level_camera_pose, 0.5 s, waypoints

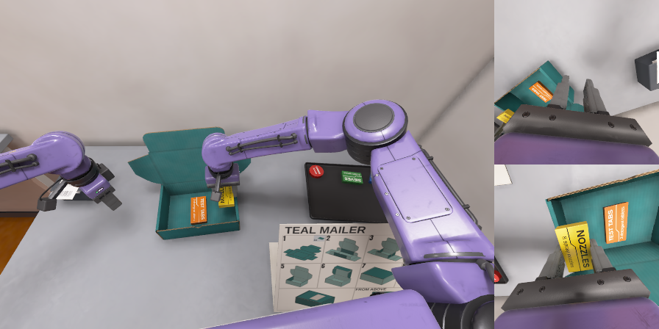R -69 622 354, 1 100 -1, -99 1 -10, 48. L -377 543 284, 0 100 0, -79 0 61, 30. Base. Head -9 53. Camera 739, 0 80 60, 100 0 0
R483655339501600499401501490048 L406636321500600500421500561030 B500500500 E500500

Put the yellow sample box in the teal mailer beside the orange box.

R477667338500600500401500486038
